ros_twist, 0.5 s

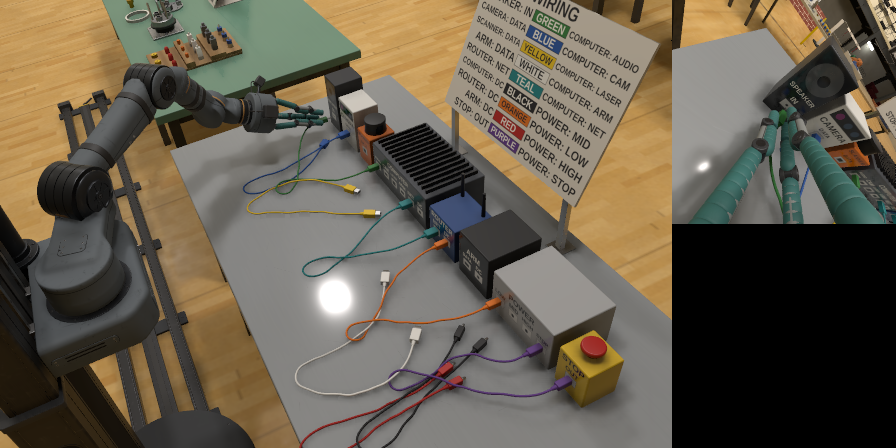R 695 458 54, 91 -2 -42, 42 0 91, 16. Base. Camera 241 -908 963, 23 70 -67, 90 -42 -12

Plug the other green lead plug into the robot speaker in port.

twist: {linear: {x: 0.038, y: 0.002, z: -0.001}, angular: {x: 0.00, y: 0.00, z: 0.00}}
gripper: {position: 0.007}
cmd_vel: {linear: {x: 0.000, y: 0.000}, angular: {z: 0.000}}
